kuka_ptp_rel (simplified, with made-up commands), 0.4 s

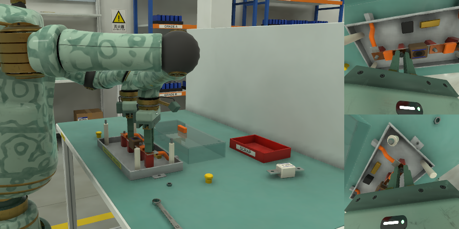R joints 101 33 -109 118 108 -88 -30, 407 -119 68, 0 0 -100, -62 -78 0, 12. L joints 73 20 -77 110 111 -125 -72, 406 37 69, 0 -1 -100, -36 -93 1, 12. Torso joints 285. Base. Camera 23 -1006 392, 45 86 -22, 89 -46 0

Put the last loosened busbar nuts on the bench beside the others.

R: PTP_REL {A1 -2.94, A2 0.75, A3 3.37, A4 -0.15, A5 0.08, A6 -3.32, A7 -36.58}
R: GRIP(0.1)
L: PTP_REL {A1 5.37, A2 0.61, A3 -5.75, A4 -0.23, A5 -0.76, A6 7.64, A7 46.69}
L: GRIP(0.0)
